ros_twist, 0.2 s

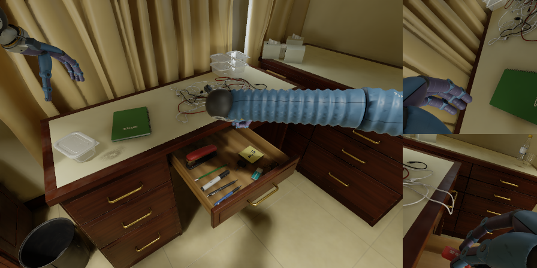R 795 42 149, 41 20 -89, 50 -87 4, 0, tips 23 49 142, 24 77 143, 7 34 80, -9 32 71. L 636 567 351, 0 0 -100, -100 0 0, 116, tips 15 27 139, 23 -111 142, 6 -111 142, -11 -112 137. Camera 152 23 631, 75 17 -64, 20 -98 -3

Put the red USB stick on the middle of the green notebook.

right_twist: {linear: {x: -0.002, y: 0.025, z: 0.017}, angular: {x: 0.00, y: 0.00, z: 0.06}}
right_gripper: {position: 0.000}
right_thumb: {thumb_x: 0.000, thumb_y: 0.000, thumb_z: 0.000}
right_index: {index_x: 0.000, index_y: 0.000, index_z: 0.000}
right_middle: {middle_x: 0.000, middle_y: 0.000, middle_z: 0.000}
right_ring: {ring_x: 0.000, ring_y: 0.000, ring_z: 0.000}
left_twist: {linear: {x: 0.000, y: 0.000, z: 0.000}, angular: {x: 0.00, y: 0.00, z: 0.00}}
left_gripper: {position: 0.116}
left_thumb: {thumb_x: 0.000, thumb_y: 0.000, thumb_z: 0.000}
left_index: {index_x: 0.000, index_y: 0.000, index_z: 0.000}
left_middle: {middle_x: 0.000, middle_y: 0.000, middle_z: 0.000}
left_ring: {ring_x: 0.000, ring_y: 0.000, ring_z: 0.000}
